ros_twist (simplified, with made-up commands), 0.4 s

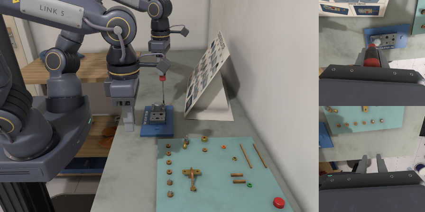R 406 -276 1047, 0 0 -100, 1 -100 0, 24. L 476 117 1034, 0 0 -100, -21 -98 0, 29. Base. Camera 498 -761 1350, -4 88 -47, 100 2 -4

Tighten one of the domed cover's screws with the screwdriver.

right_twist: {linear: {x: 0.000, y: 0.000, z: 0.000}, angular: {x: 0.00, y: 0.00, z: 0.00}}
right_gripper: {position: 0.024}
left_twist: {linear: {x: -0.002, y: -0.001, z: -0.006}, angular: {x: 0.00, y: 0.01, z: 0.02}}
left_gripper: {position: 0.001}
cmd_vel: {linear: {x: 0.000, y: 0.000}, angular: {z: 0.000}}
